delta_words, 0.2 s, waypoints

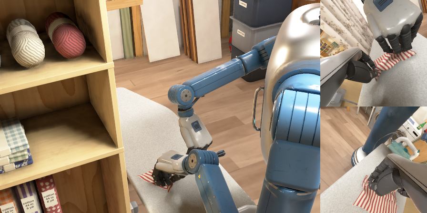R 97 1082 1309, -15 97 21, 59 25 -77, 0, tips 21 51 175, 30 68 177, 6 66 176, -18 70 173, -39 73 155. L -3 1091 1164, -15 98 17, 66 22 -72, 0, tips 26 -70 173, 30 -91 177, 6 -69 178, -18 -77 173, -39 -80 155. Camera 2028, -3 54 84, 100 5 0

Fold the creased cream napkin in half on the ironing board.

R right 0t502509497i499492497m500499499r500500500 L right 0t496492497i500504499m500504498r500499500l500500500
